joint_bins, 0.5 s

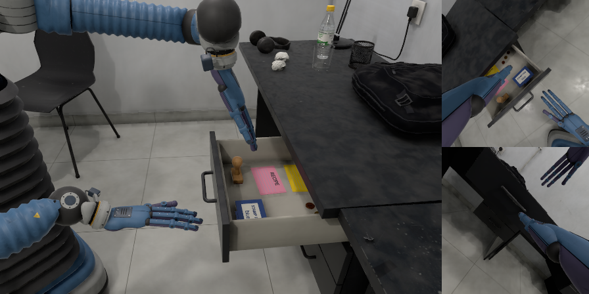R joints 63 22 -90 107 3 -46 63, 625 206 566, 28 29 -92, 63 66 40, 31, tips 62 120 84, 27 161 111, 4 172 117, -18 163 112. L joints 78 57 -59 106 79 -106 90, 682 332 858, -39 -40 -83, -57 -60 56, 31, tips 62 -121 83, 27 -161 111, 4 -173 117, -18 -163 112. Torso joints 229. Camera 1115 -111 1227, -54 63 -55, 76 65 0

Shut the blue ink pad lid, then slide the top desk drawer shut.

128 128 128 129 129 127 128 69 128 128 128 128 128 128 128 128 128 128 128 128 128 128 128 128 128 128 128 69 128 128 128 128 128 128 128 128 128 128 128 128 128
